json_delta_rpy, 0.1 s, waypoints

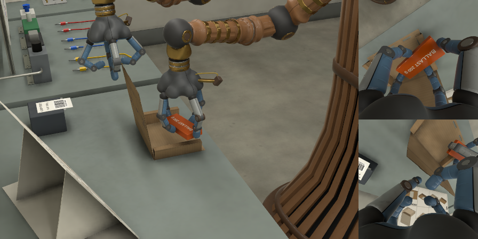R 830 -34 219, -1 17 -98, 3 98 17, 14, tips 0 0 179, 34 0 132, 0 34 132, -34 0 132. L 668 109 89, 0 0 -100, -28 96 0, 123, tips 0 71 178, 34 0 178, 0 -72 179, -34 0 179. Base. Camera 1083 1423 847, -26 -84 -47, -95 32 -4

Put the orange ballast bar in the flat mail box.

{"right": {"position": {"x": -0.5, "y": 0.2, "z": 0.5}, "rotation": {"roll": 0.6, "pitch": -0.5, "yaw": 0.1}, "thumb": {"thumb_x": 0.0, "thumb_y": 0.9, "thumb_z": -0.3}, "index": {"index_x": -0.1, "index_y": 0.3, "index_z": 0.6}, "middle": {"middle_x": 0.1, "middle_y": -0.2, "middle_z": 0.8}, "ring": {"ring_x": -0.1, "ring_y": 0.0, "ring_z": -0.1}}, "left": {"position": {"x": 1.0, "y": -20.3, "z": -0.6}, "rotation": {"roll": 0.0, "pitch": -0.4, "yaw": -4.9}, "grip": 0.56, "thumb": {"thumb_x": 0.0, "thumb_y": -23.2, "thumb_z": -3.4}, "index": {"index_x": -31.9, "index_y": 0.1, "index_z": -17.1}, "middle": {"middle_x": 0.0, "middle_y": 34.9, "middle_z": -6.7}, "ring": {"ring_x": 32.0, "ring_y": -0.7, "ring_z": -17.2}}, "base": {"forward": 0.2, "left": -0.1, "turn_left": 0.0}}
